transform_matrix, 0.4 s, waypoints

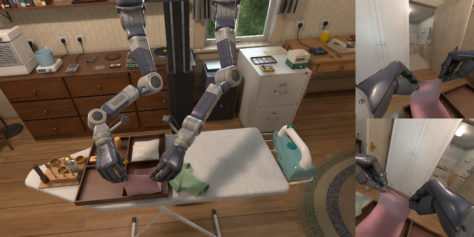R 655 -265 1011, 32 35 -88, 93 5 35, 0, tips 16 38 125, 22 50 126, 5 47 126, -12 47 122, -27 49 110. L 658 -157 1010, 24 -71 -67, -93 4 -37, 0, tips 13 -40 125, 20 -50 125, 5 -50 126, -13 -47 122, -28 -49 109. Base. Camera 1123 -77 1649, -77 3 -64, 8 100 -5
right matrix: -0.164 0.935 0.316 0.655 0.937 0.047 0.347 -0.265 0.310 0.353 -0.883 1.011; gripper: 0.000; thumb: 0.016 0.038 0.125; index: 0.022 0.050 0.126; middle: 0.005 0.047 0.126; ring: -0.012 0.047 0.122; little: -0.027 0.049 0.110
left matrix: -0.292 -0.927 0.237 0.658 -0.706 0.042 -0.707 -0.157 0.645 -0.374 -0.667 1.010; gripper: 0.000; thumb: 0.013 -0.040 0.125; index: 0.020 -0.050 0.125; middle: 0.005 -0.050 0.126; ring: -0.013 -0.047 0.122; little: -0.028 -0.049 0.109
base: 0.000 0.000 0.000

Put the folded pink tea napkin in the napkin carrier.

right matrix: -0.178 0.919 0.353 0.678 0.937 0.048 0.347 -0.265 0.302 0.392 -0.869 0.992; thumb: 0.017 0.058 0.118; index: 0.020 0.040 0.122; middle: 0.004 0.043 0.123; ring: -0.012 0.048 0.122; little: -0.027 0.050 0.109
left matrix: -0.308 -0.912 0.271 0.681 -0.721 0.038 -0.692 -0.156 0.621 -0.408 -0.669 0.990; thumb: 0.016 -0.061 0.118; index: 0.020 -0.038 0.121; middle: 0.005 -0.044 0.123; little: -0.028 -0.049 0.110
